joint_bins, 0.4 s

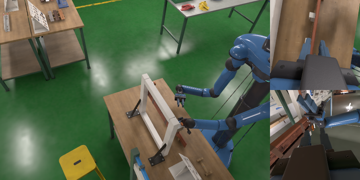R joints 49 -2 88 96 -102 87, 436 -295 1060, 61 79 12, -79 61 0, 28. L joints -31 36 61 32 -83 -67, 544 -198 1000, -8 -57 -82, -99 13 0, 25. Torso joints 793. Base. Camera 1358 361 2521, -35 -53 -77, -85 52 3

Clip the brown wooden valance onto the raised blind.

128 128 128 128 128 128 75 127 130 122 128 132 127 68 128 128 128 128
